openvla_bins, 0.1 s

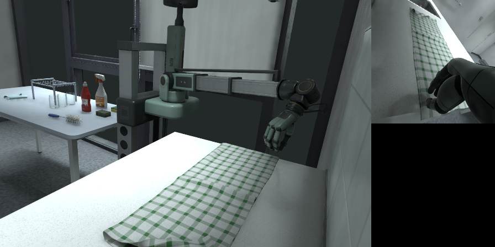R 335 89 898, -9 95 29, -89 6 -46, 10, tips 15 35 124, 21 58 124, 4 61 125, -12 61 122. Camera 1292, 7 -95 -30

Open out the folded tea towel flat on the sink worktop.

128 128 128 128 128 128 32 128 127 129 128 130 129 128 128 129 128 128 128
